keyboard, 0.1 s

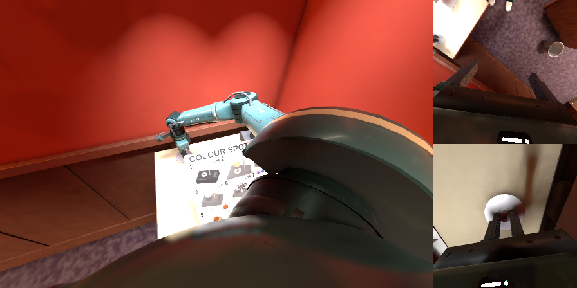R -168 556 495, 2 100 -1, -50 1 87, 21. L -417 94 52, 0 100 0, -64 0 -77, 110. Base. Head -50 44. Camera 583, 0 70 72, 100 0 0

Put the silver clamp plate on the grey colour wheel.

R> d10 r19 w2 x20
